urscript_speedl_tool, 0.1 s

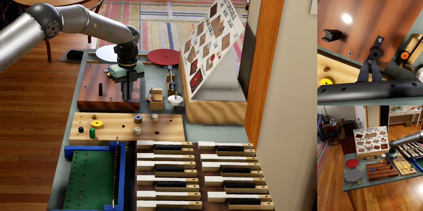R -72 846 1474, 0 100 -1, 86 0 52, 7. Base. Camera 1673, 2 51 86, 100 -5 0

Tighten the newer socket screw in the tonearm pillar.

speedl(in_tool([0.003, -0.019, 0.000, 0.02, 0.02, 2.22]), a=5)
rq_move(255)
set_base([0.000, 0.000, 0.00])
